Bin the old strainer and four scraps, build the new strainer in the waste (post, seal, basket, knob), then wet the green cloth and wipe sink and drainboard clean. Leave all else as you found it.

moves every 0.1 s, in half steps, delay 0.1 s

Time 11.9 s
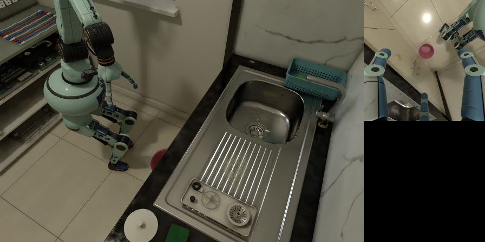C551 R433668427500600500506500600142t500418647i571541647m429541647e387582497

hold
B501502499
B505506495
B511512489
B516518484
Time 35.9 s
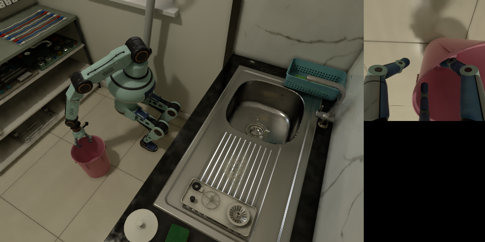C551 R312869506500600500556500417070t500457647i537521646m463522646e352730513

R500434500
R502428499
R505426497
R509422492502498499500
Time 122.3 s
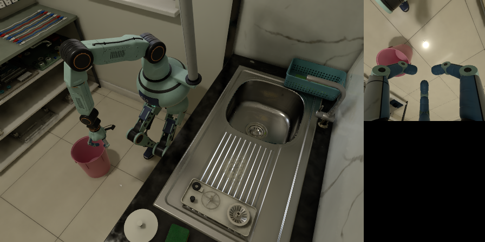C551 R383789445500600500488500401032t500476633i521512632m479512632e395641451

R508500490 B500499492
R506500491500498500500 B500499492
R506500491500496500500 B500499493
R507498493 B500499494
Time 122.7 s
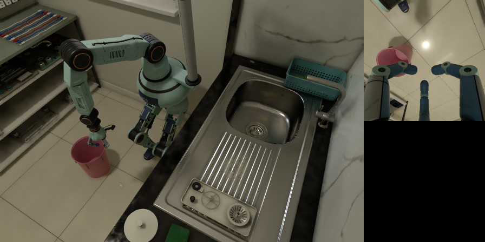C551 R383789445500600500488500401032t500476633i521512632m479512632e394641451

R506498494500498500500 B500499494
R506500494 B500499494
R506500494499498498500 B500499495
R504500495 B500499496
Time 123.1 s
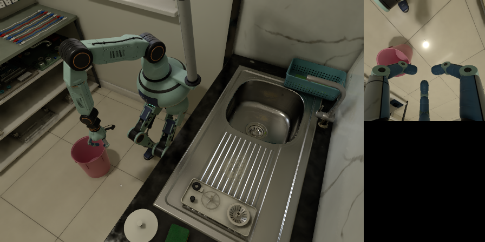C551 R383789445500600500488500401032t500476633i521512632m479512632e394640451

R502500496500498500500 B500500497
R502500496 B500500497
R502500496 B500500497
hold
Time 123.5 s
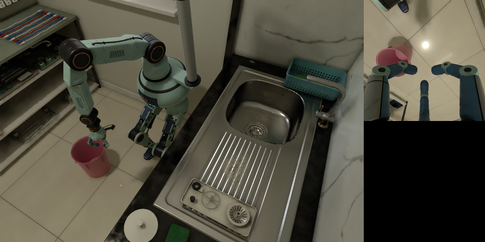C551 R383789445501600500488500401032t500476633i521512632m479512632e394640451

R502500499 B500500499
hold
R502500499500498500500
hold
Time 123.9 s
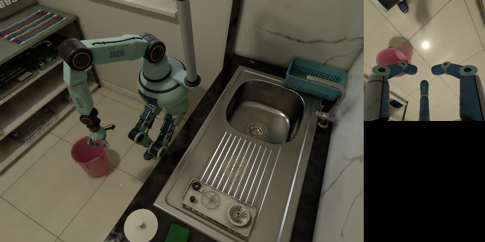C551 R383789445501600500488500401032t500476633i521512632m479512632e394640451

hold
hold
R500504500
R500514500e500514500
R500526500e500526500
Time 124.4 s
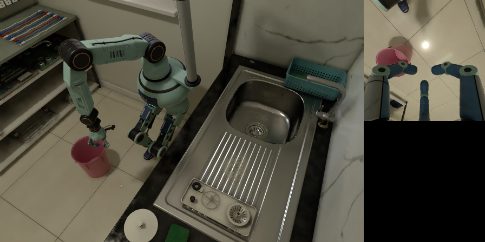C551 R383790445501600500488500401032t500476633i521512632m479512632e394641451

R501536502e500536500
R500544500e499542498
R500554500e497552495
R500552500e497550495
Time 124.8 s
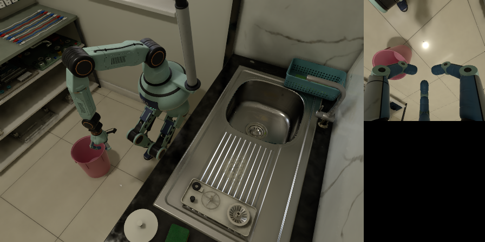C551 R383799445501600500488500401032t500476633i521512632m479512632e394649451

R499548498e497548495
R499540498500500500500e498540497
R500542500e497540495
R500540500e497538495
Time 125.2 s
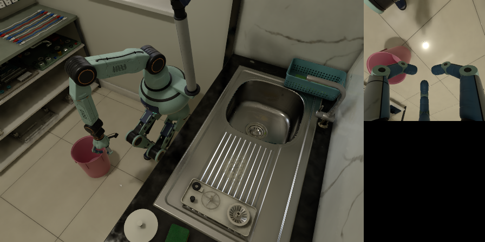C551 R383810445501600500488500401032t500476633i521512632m479512632e393660450

R499538498e497538495
R500538500e497538495
R500542500e494542494
R499544498e494542494
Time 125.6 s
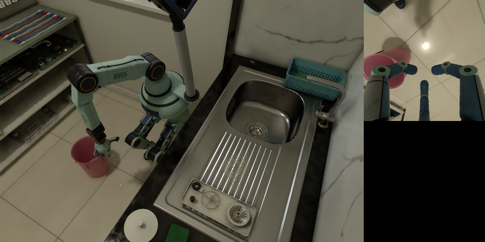C551 R383819445501600500488500401032t500476633i521512632m479512632e392668449

R500544500e494542494
R501540502e494540494
R501540502e494540494
R500536500e495536496
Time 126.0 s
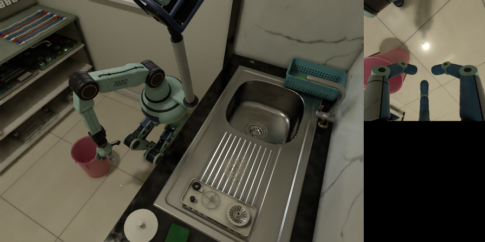C551 R383828445501600500488501401032t500476633i521512632m479512632e391678447

R500528500e496528498
R501518502
R501508502
R500504500
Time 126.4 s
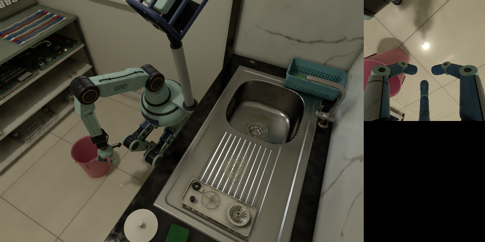C551 R383833445501600500488500401032t500476633i521512632m479512632e390684446

hold
hold
R500502500
R500510500502502499500
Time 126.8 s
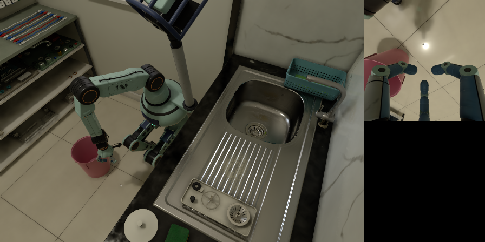C551 R383834445501600500488500401032t500476633i521512632m479512632e390684446

R499516498503506498500
R497518499504506495500
R496520498503506493500
R498524497506508494500
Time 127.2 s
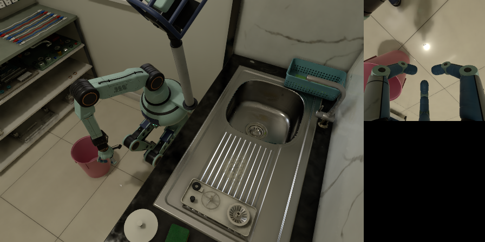C551 R383837445502600501485502401032t500476633i521512632m479512632e389687445

R498526497507508493500
R496526498507508493500
R497528499511510491500
R496538500513512490500
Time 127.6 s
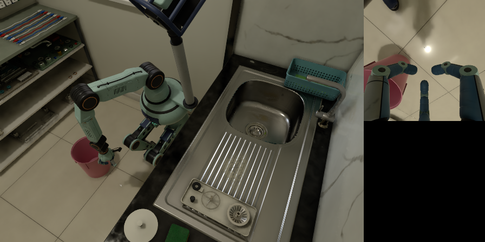C551 R383843445506600504479505402032t500476633i521512632m479512632e388693445

R495556503516518488500
R497562502513520490500
R498562501509520495500
R497568499504520500500
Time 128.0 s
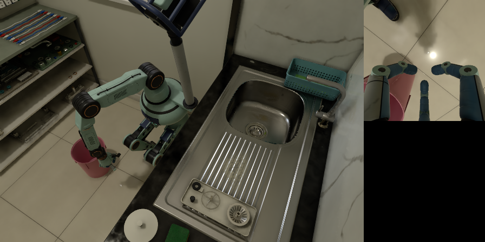C551 R382855445515598512467516407032t500476633i521512632m479512632e386705444

R497576499500520504500
R500576500500522507500
R500574500500522507500e500572500
R501576502500522504500
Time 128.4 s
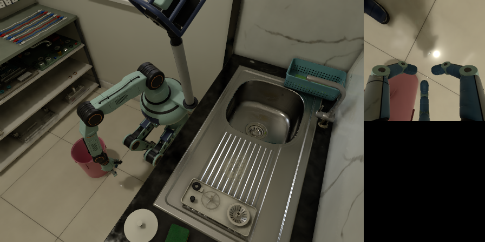C551 R382871445515598511452517414032t500476633i521512632m479512632e386722444

R502578503500522504500
R501576502500522507500
R503580501500522507500
R502578499499522506500
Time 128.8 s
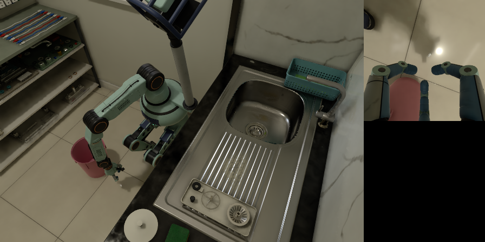C551 R382888446513599510438516423032t500476633i521512632m479512632e387739446

R502576499499522506500
R501576497500522507500
R501570497501520506500e522574517
R500552500500514504500
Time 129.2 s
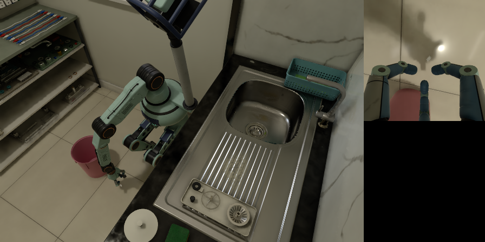C551 R382906445510599509425514435032t500476633i521512632m479512632e392757450

R500534500499510503500
hold
hold
R500500500
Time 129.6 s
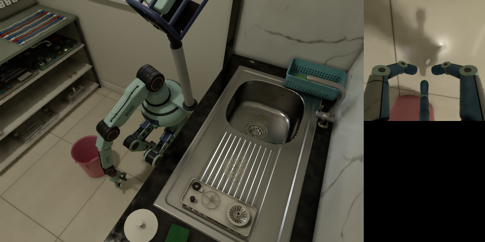C551 R382912445510599508421512440032t500476633i521512632m479512632e395766453

hold
R500504500498502501500t500502500i499499500m501500500
R500510500498508504500t500504498i496497498m504498498
R498516501498514504500t500501500i499499500m501499500
R496524500496520505500t500503499i496497498m504497498
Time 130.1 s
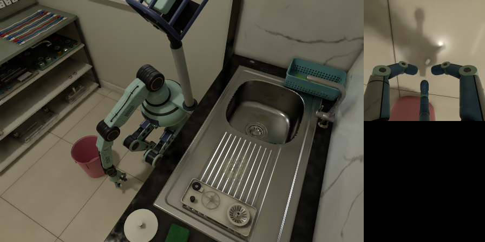C551 R382913445509599507419511442029t500478632i520511632m480512632e395766453

R496530500497526507500t500499500i500500501m500500501
R497530499497526507500t500502499i496498499m503498499
R497530499495526508500t500499501i501501502m499501502
R496532500496526509500t500500501i501501501m499501501
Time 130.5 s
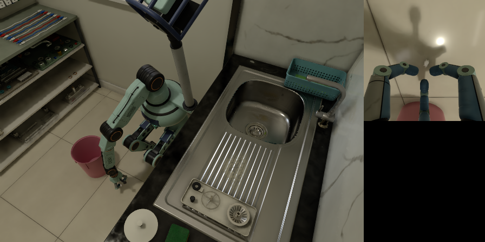C551 R381919445506600504410507457025t500479632i517510632m483510631e398773456

R496530500495524508500
R500524500496518505500
R500518500498510504500
R499514498
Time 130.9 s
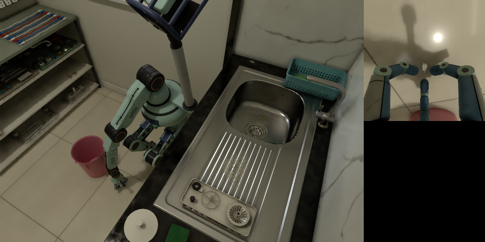C551 R381925445501600500404501474026t500479632i518511633m482511632e402780460

R498512501
R500512500
R500510500
R500506500
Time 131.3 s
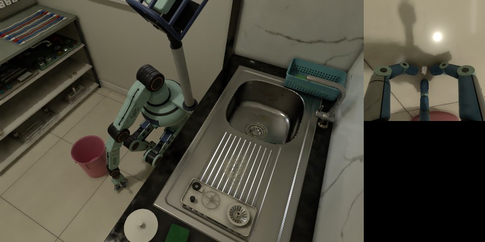C551 R380928445500600500403500475027t500479632i518511633m482511632e405784463

R498504501
hold
hold
Rt500504500i497498500m503498500
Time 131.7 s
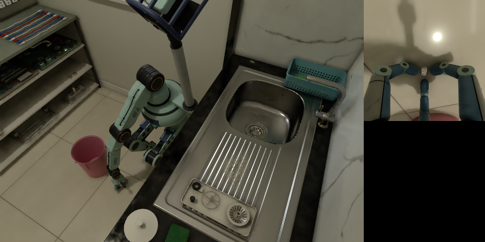C551 R380929445500600500403500475027t500479632i518511633m482511632e406785464

Rt500505500i496497500m504497500
Rt500505500i496497500
Rt500504500i496497500m504497500
Rt500504500i495498500m504498500
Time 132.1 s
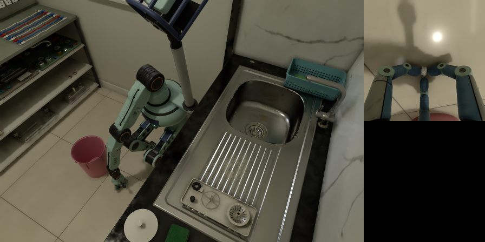C551 R380929445500600500403500475017t500484632i514508633m485508633e406785464

Rt500504500i495498500m504498500
Rt500501500i498499500m505498500
Rt500499500i500500499m504498500
Rm504498500
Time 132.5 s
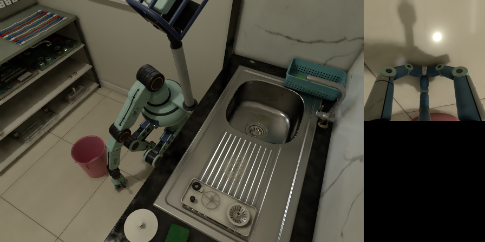C551 R380929445500600500403500475010t500486633i511507633m490506633e406785464

Rm504498500
Rm504498500
Rm502499500
Rt500503498i497498498m501499498
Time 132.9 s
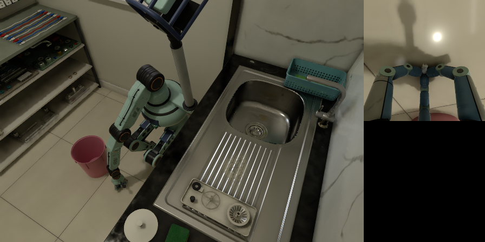C551 R380929445500600500403500475007t500485633i512507632m495504632e406785464

hold
Rt500503499i497498499
Rt500501500
Rt500501500i498499499m501499500
Rt500501500m502499500
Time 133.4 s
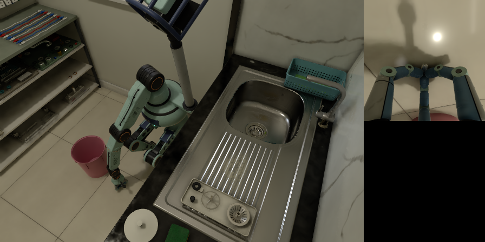C551 R380929445500600500403500475002t500488631i509505631m495502631e406785464

Ri498499499
Rt500502500i498498499m503499499
Rt500501502i500500502m500500502
Rt500503502i497499502m501500502
Rt500504501i497498501
Rt500504500i496498500
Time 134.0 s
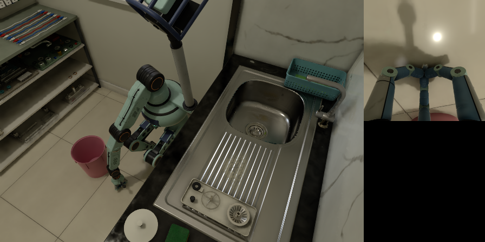C551 R380929445500600500403500475001t500490632i508505632m495502632e406785464

Rt500505500i496498500
Rt500501499i498499499m503499498
Rt500503498i495498497m506497496
Rt500505497i493496495m509495494
Rt500505497m508495494
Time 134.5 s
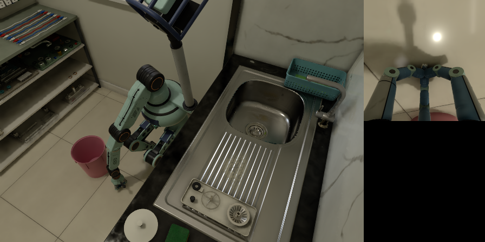C551 R380928445500600500403500475000t500492632i507504633m495503633e406785464

hold
hold
R503496501
R503488501
R500482500
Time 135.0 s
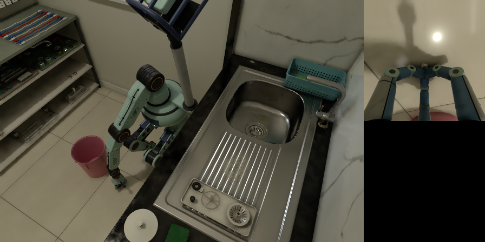C551 R380928445500600500403500475000t500492632i507504632m495503633e405784463

R500480500
R501482502
R500482500
R497482499
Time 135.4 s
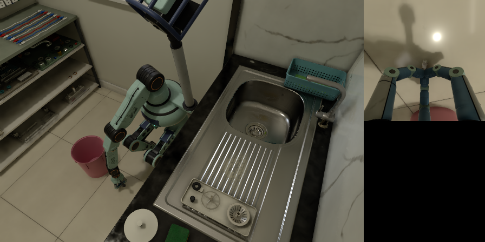C551 R380924445500600500403500475000t500492632i507503633m495503633e401778459

R500484500
R500482500
R501484502
R500490500
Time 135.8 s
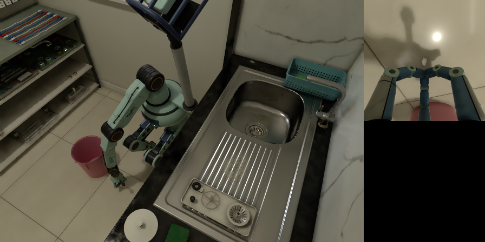C551 R380920445500600500403500475000t500492632i507503633m495503633e398773457

hold
R500498500
hold
hold
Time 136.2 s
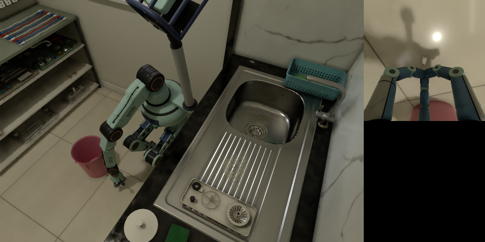C551 R380919445500600500403500475000t500492632i507503633m495503633e397772456

hold
R502500499 B501500499
R506502499 B502500497
R509502499500498500500 B503499495
R512500500 B504499494
R513500499500496500500 B505499492
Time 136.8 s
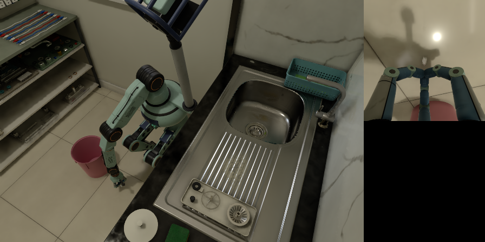C551 R381919445500600500403500475000t500492632i507503633m495503633e397772455

R518500498 B506499491
R518500498500496500500 B506498490
R520500497500494500500 B507498489
R521500499 B507498489
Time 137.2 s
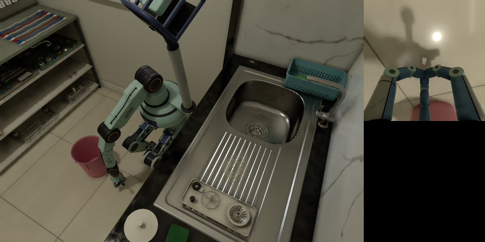C551 R380919445500600500403500475000t500492632i507503633m495503633e395771454

R519500500500496500500 B507499489
R519500500500496500500 B507499490
R518500498500496500500 B506499491
R515500498 B505499492
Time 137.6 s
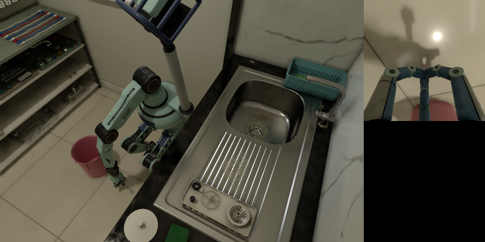C551 R380919445500600500403500475000t500492632i507503633m495503633e392770451

R512500500500498500500 B504499493
R510500501 B503499495
R506500501497498499500 B502499497
hold
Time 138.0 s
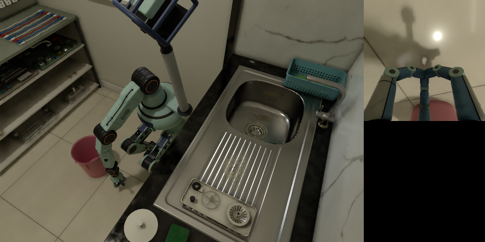C551 R380919445500600501403500476000t500492632i507503633m495503633e390770450

R500498500498500501500
hold
hold
hold
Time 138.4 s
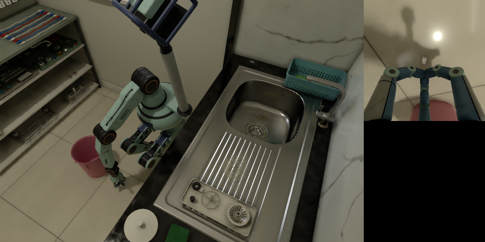C551 R380919445500600501403500475000t500492632i507503633m495503633e390770450

R500504500500500500500t500503497i494497496m506496495
R500508500t500497499i501501498m498501498
R500510500t500489501i509506500m489506500
R500512500t500487502i511507501m487508500
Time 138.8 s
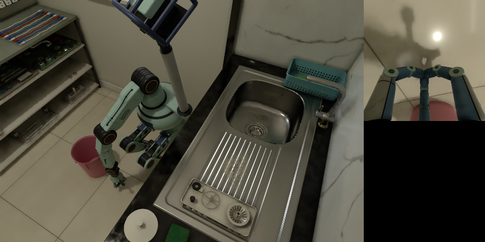C551 R380920445500600500403500475001t500490632i508504632m494503632e390771450

R499514498500500500500t500490501
R499512498m494504500
R502512499t500499499
R501512497
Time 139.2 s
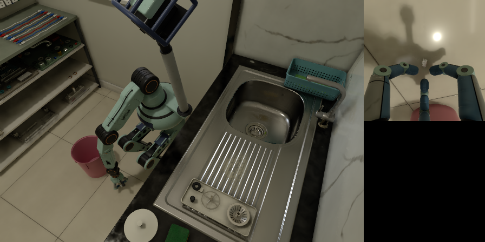C551 R380923445500600500403500475026t500478633i518510633m482510632e392774452

R501512497
R502514499
R502514499500500500500
R499512498
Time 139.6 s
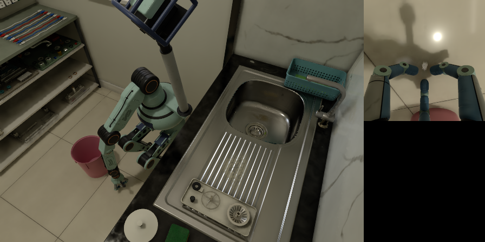C551 R381925445500600500403500475027t500478633i518510633m482511632e394777453

R500512500
R500510500
R499510498
R502510499
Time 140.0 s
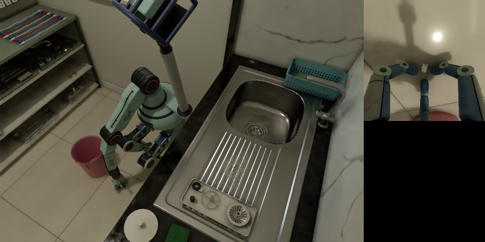C551 R381928445500600500403500475027t500478633i518510633m482511632e395780455

R502510499
R500510500
R501510502
R503510501i501501500
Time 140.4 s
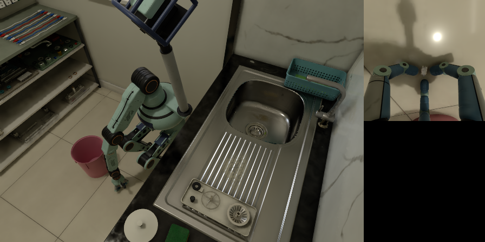C551 R381929444500600500403500475026t500478632i518510632m482511632e397782457

Ri501501501
Rm500500501
Rt500500502i501501502m500499502
Rt500501500i499500500m501499500
Rt500503500i496498499m504497499
Rt500504499i495497498m505497498
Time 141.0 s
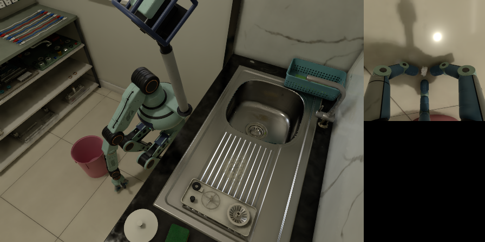C551 R381930444500600500403500475026t500479631i518510631m482511631e398782457

R501506502i495497498m505497498
Rt500503500
Rt500503500i497498499m502498499
Rm502499500
